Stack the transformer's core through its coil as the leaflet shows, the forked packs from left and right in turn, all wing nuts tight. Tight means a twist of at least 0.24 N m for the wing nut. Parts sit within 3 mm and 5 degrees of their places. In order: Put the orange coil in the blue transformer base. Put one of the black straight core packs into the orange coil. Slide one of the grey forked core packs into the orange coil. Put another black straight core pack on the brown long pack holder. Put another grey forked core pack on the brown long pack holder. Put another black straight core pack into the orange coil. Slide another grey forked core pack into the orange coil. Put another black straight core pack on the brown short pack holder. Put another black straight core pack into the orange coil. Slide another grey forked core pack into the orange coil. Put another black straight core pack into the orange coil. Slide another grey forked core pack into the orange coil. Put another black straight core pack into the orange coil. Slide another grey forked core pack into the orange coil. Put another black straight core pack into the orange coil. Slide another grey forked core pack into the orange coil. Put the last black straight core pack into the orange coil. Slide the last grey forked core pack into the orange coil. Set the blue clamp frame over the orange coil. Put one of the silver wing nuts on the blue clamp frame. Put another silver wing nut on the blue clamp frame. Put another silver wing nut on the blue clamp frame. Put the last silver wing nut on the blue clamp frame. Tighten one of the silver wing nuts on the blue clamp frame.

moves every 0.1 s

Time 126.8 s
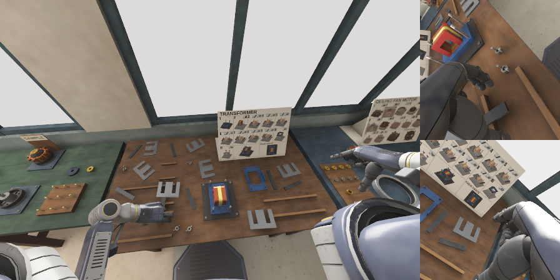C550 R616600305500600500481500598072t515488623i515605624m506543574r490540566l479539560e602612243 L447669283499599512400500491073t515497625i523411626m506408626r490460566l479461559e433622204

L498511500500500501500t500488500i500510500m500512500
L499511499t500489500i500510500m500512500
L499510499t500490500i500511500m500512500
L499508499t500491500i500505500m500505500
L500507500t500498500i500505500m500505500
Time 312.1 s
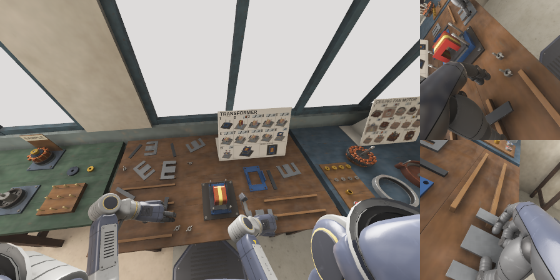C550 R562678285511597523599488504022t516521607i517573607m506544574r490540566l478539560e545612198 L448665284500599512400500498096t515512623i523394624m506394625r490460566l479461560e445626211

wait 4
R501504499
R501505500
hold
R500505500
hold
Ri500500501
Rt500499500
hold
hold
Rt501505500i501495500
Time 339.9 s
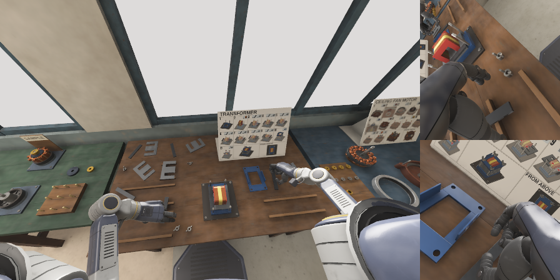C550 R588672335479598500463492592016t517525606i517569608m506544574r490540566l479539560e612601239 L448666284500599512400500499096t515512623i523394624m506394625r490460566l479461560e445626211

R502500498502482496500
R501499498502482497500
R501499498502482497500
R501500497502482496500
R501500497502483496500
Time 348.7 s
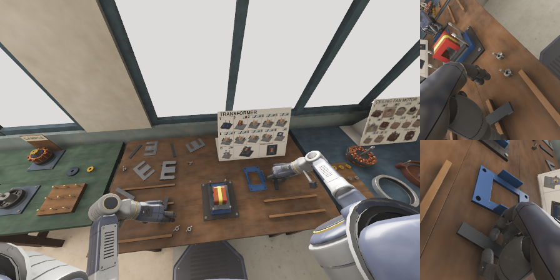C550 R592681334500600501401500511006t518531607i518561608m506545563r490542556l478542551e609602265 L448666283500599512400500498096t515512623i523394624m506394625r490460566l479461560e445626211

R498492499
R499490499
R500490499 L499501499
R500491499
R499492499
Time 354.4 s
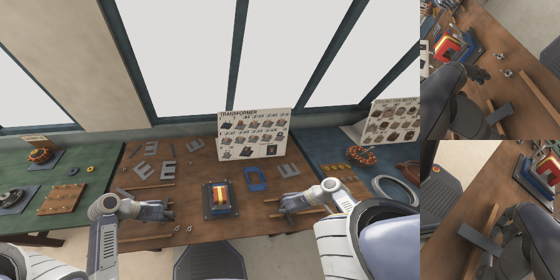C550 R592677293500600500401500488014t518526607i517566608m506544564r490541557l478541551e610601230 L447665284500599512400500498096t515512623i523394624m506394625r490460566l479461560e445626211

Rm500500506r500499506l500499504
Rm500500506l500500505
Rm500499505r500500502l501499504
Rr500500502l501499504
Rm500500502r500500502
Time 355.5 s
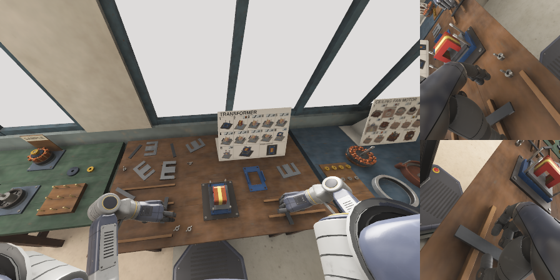C550 R592675293500600500401500488017t517524607i517570608m506544574r490540566l479539559e610600229 L447665284500599512400500498096t515512623i523394624m506394625r490460566l479461560e445626211

R500489488499500499500e498497487
R501490482e493501483
R502490480499499500500e492501482
R502492482498499500500
R502496488
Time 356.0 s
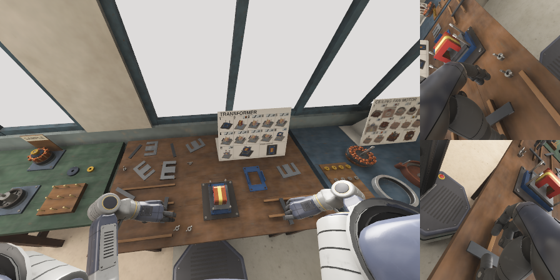C550 R593668284501600498401501487017t517524607i517570608m506544574r490540566l479539559e608599221 L447665284500599512400500498096t515512623i523394624m506394625r490460566l479461560e445626211

R501500494 L500503500
hold
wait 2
Rt501499501i500501503m500500501
Rt501493510i500509512m499501514
Rt502480517i501523517m498511534
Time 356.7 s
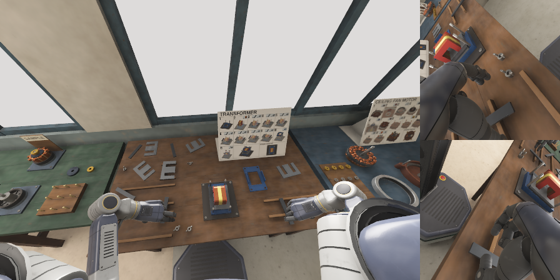C550 R593668283501600498401500487020t517523609i517573613m506543578r490540566l479539559e608598220 L448665284500599512400500499096t515512623i523394624m506394625r490460566l479461560e445626211

Rt499470515i504530513m499541547
Rt500471506i505522505m501555535
Rt497483500i506509500m502549516
Rt498493499i504504499m502528502
Rt498498499
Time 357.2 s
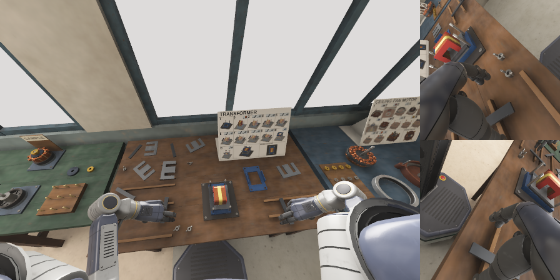C550 R593668283501600498401500487096t516489623i523603625m506603626r490540566l479539559e608598220 L447665284500599512400500498096t515512623i523394624m506394625r490460566l479461560e445626211

hold
hold
hold
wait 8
L499504499t500492501i500512501m500508500
L499506500498500500500t500488501i500517501m500512500
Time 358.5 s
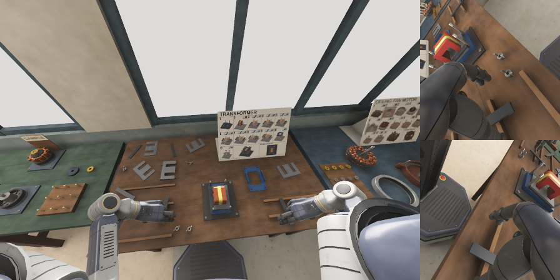C550 R593668283501600498401500487096t515488623i524605624m507606626r490540566l479539559e608598220 L447665284500599511400500498094t515509623i523402625m506398625r490460566l479461560e445626211

L500507500497500500500t500486501i501515501m500512500
L500508500497500500500t500490501i501513500m500512500
L500508501497500500500i500513500m500512500
L500508501497500500500i500512500m500512500
L500508500496500500500t500499498i500512500m500512500
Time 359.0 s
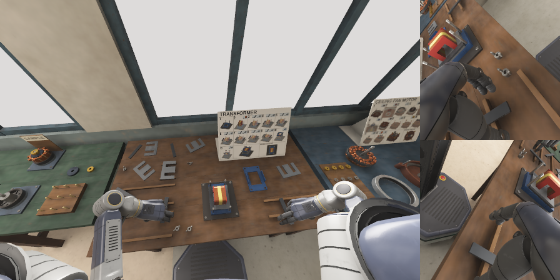C550 R593668283501600498401500487096t515488623i524605624m507606626r490540566l479539559e608598220 L448668284500600505400500498061t515496625i524423625m506418625r490460566l479461560e445628215

L500509500496500500500t500493499i500505500m500512500
L500508501497500500500t500490500i500505500m500507500
L500508500497500500500t500489500i500502500m500505500
L500508500497500500500t500489500m500503500
L499509500497500500500t500493500m500501500
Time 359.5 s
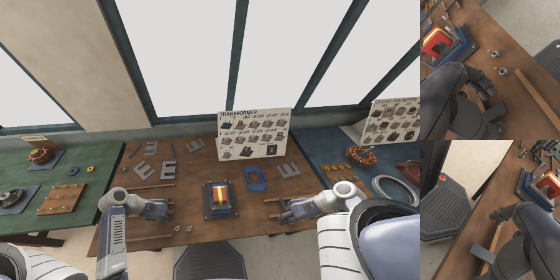C550 R593668283501600498401500487096t515488623i524605624m507606626r490540566l479539559e608598220 L448671284500600498400500499038t515482625i524430625m506429625r490460566l479461560e446628218

L499509500t500497499i500503499m500504499l500499499
L499508500t500498500i499500500m500501500l500499500
L499508499t500497500i500501500m500501500
L498508499t501491499i500503500m500503499r500500498l500500499
L499508499t500499500i500499500m500499500r500500501l500501500
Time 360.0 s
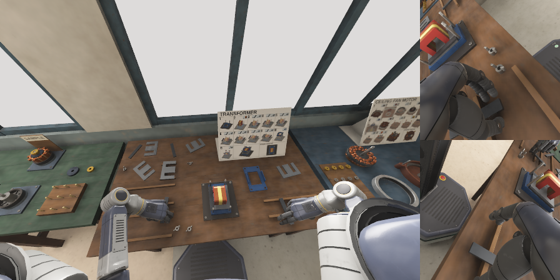C550 R593668283501600498401500487096t515488623i524605624m507606626r490540566l479539559e608598220 L448674284500600497400500499028t516475624i524432625m506432624r490460565l479461559e446629219

L499507499t500499500r500500501
L499506499m500498501r500500501
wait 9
L500503499
hold
L500503499
L500503499
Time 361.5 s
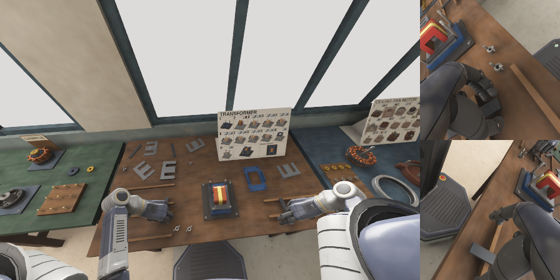C550 R593668283501600498401500487096t515488623i524605624m507606626r490540566l479539559e608598220 L448675284500600497400500499032t515477624i523430625m506430625r490460566l478461560e446629219

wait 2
Lt500499500m500501500
Lt500495500i500504500m500505500
Lm500505500
Lt500495500i500504500m500505500
Lt500496500i500504500m500505500
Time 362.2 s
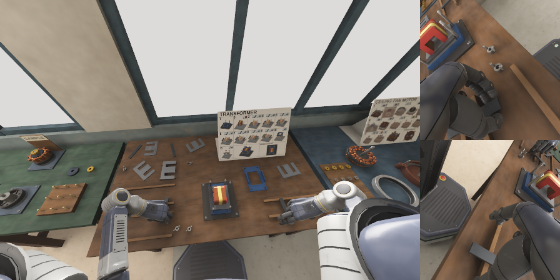C550 R593668283501600498401500487096t515488623i524605624m507606626r490540566l479539559e608598220 L448675284500600497400500499022t516471624i523434625m506435625r490460566l478461560e446629218

Lt499496500i500504500m500505500
Lt499496500i500504500m500505500
Lt500501500i500504500m500500499
Li500504500m500500499
Lt500498499i500499500m500502499
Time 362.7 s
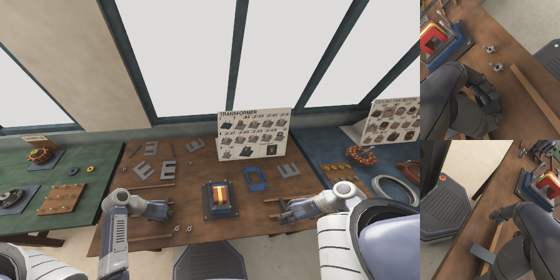C550 R593668283501600498401500487096t515488623i524605624m507606626r490540566l479539559e608598220 L448675284500600497400500499018t515471625i524439625m506438625r490460566l478461560e446629218

Lt501487497i500502499m500507498r500500499l501499499
Lt502478493i499507497m499511496r500500497l501500497
Lt502475491i498511496m499513495
Li498511496r500500497l501500497
Lr500500497l501500497
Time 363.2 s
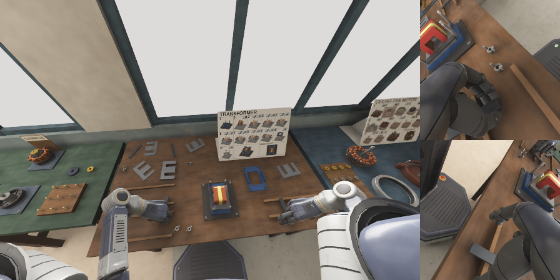C550 R593668283501600498401500487096t515488623i524605624m507606626r490540566l479539559e608598220 L448675284500600498400500499013t515467624i523439625m506439625r490460563l479461556e446629218

Lr500500497
Lm499513494r500500497l500500498
hold
L500501499r500499497l500499498
L500499499
L499497500
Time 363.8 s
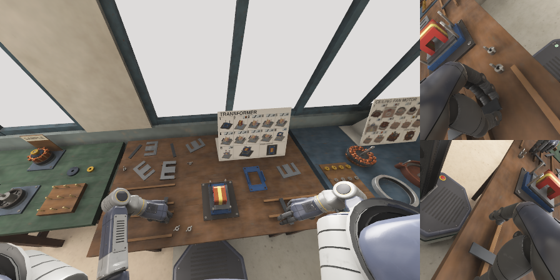C550 R593668283501600498401500487096t515488623i524605624m507606626r490540566l479539559e608598220 L448674284500600498400500499013t515467624i523439625m505439625r490460558l479460553e446629218

L499495500r500499498l500499499
L499494499
L500494500
L500497500r499499499l500499499
hold
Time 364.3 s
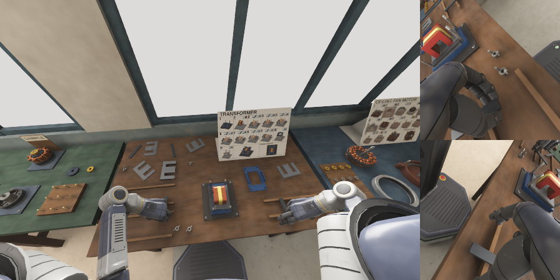C550 R593668283501600498401500487096t515488623i524605624m507606626r490540566l479539559e608598220 L448670284500600497400500499013t515467624i523439625m505439625r490459556l479459551e446629219

hold
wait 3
Lt501477492r500499500
hold
hold
hold
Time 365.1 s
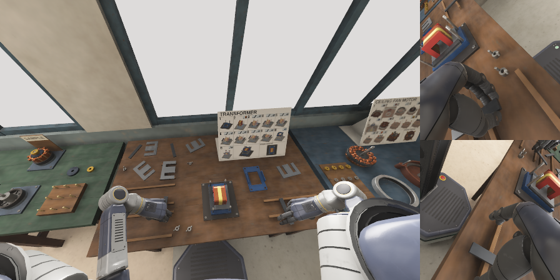C550 R593668283501600498401500487096t515488623i524605624m507606626r490540566l479539559e608598220 L448670284500600497400500499013t515468624i523439625m505439625r490457556l478458551e447629219

hold
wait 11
Lt500477491i499510497m500514493
hold
hold
hold
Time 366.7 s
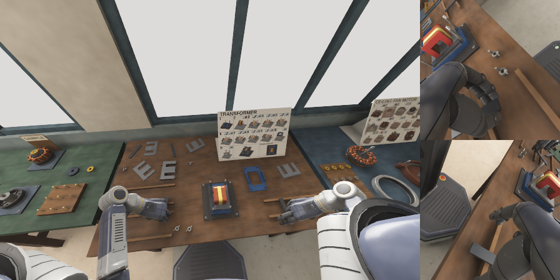C550 R593668283501600498401500487096t515488623i524605624m507606626r490540566l479539559e608598220 L448670284500600497400500499013t514468624i524439625m506439625r490457556l478458551e446629219

hold
hold
L507497501501500499500
L515491502501499499500
L522487503501498499500t502477492
L527484504502497498500
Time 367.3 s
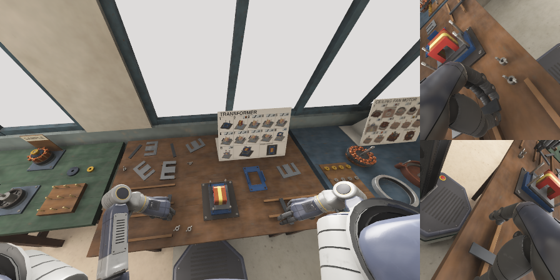C550 R593668283501600498401500487096t515488623i524605624m507606626r490540566l479539559e608598220 L454666285501600498400501497013t514468624i524439625m506439625r490457556l478458551e446628218

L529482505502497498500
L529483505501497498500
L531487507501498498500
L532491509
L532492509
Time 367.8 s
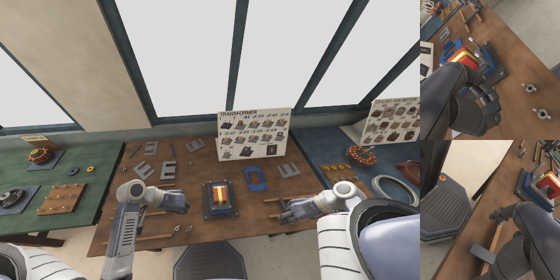C550 R593668283501600498401500487096t515488623i524605624m507606626r490540566l479539559e608598220 L471657290504600500400504493013t514468624i524440625m506439625r490457556l478458551e444629219

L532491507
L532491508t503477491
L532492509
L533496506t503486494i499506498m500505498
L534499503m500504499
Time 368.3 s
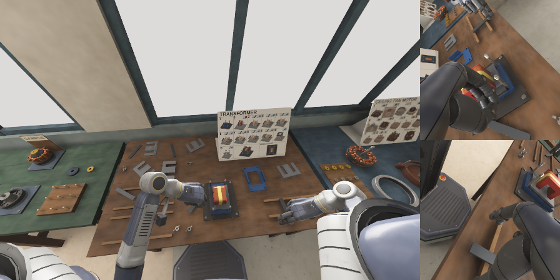C550 R593668283501600498401500487096t515488623i524605624m507606626r490540566l479539559e608598220 L490651294503600500400504493000t515454620i523446623m506448621r490457556l478458551e445630228

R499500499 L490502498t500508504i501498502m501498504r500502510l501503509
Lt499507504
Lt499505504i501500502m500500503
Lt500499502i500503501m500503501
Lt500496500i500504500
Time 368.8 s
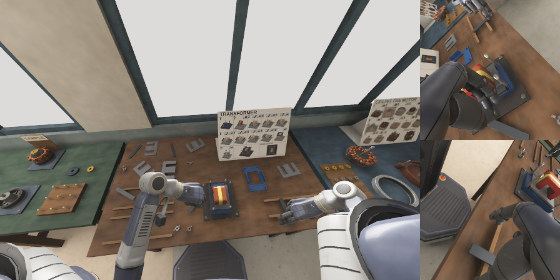C550 R593668283501600498401500487096t515488623i524605624m507606626r490540566l479539559e608598220 L487652294504600500400504493000t515460625i524445626m506447626r490459566l479461560e445630227

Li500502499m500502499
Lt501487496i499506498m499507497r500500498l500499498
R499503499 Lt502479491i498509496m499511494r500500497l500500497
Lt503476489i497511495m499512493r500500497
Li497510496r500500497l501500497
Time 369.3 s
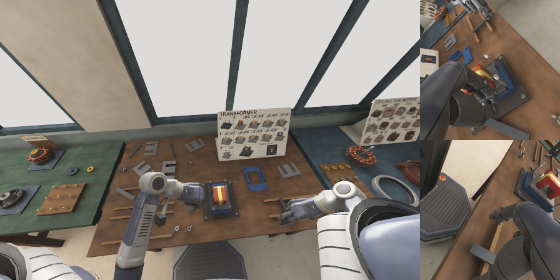C550 R593668283501600498401500487096t515488623i524605624m507606626r490540566l479539559e608598220 L487652294504600500400504493000t516455624i524448625m507450625r490459563l479461557e445630226

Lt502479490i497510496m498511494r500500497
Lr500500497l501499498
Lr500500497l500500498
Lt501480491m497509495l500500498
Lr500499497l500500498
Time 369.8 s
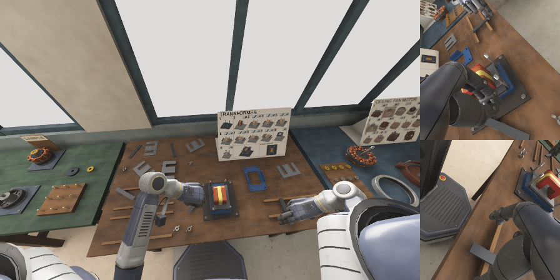C550 R593668283501600498401500487096t515488623i524605624m507606626r490540566l479539559e608598220 L487652294504600500400504493000t516455624i523448625m507450625r490459559l479461553e445630226

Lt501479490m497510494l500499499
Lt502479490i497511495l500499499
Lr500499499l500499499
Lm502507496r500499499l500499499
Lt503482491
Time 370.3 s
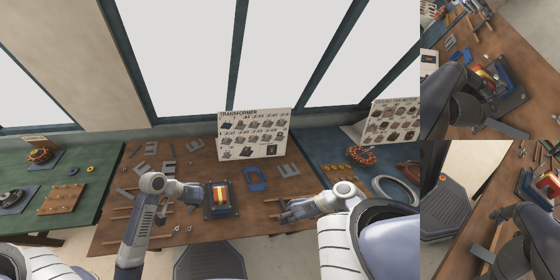C550 R593668283501600498401500487096t515488623i524605624m507606626r490540566l479539559e608598220 L487652294504600500400504493000t515451623i523447625m504454623r490458557l479459551e445630226

Lr499499499l500499499
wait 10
Lt502483492i498510496m500504498
Lt500497498i500496501m499507493
Lt499524505i498475504m499512475r500500502l500500501
Lt496548503i496461501m499508461r500501504l501501503
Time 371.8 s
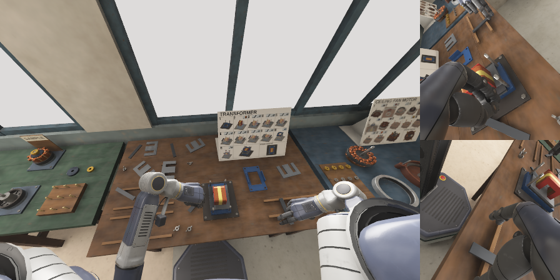C550 R593668283501600498401500487096t515488623i524605624m507606626r490540566l479539559e608598220 L487652294504600500400504493000t518455624i523439628m505459616r489457556l478458551e445630226

Lt496555500i493461498m500499460r500501506l501502506
Lt500539496i494474495m502493479r500501504l501502507
Lt501520496i495483495
Li498491497m501498497r500500502l500501503
Lm500498497
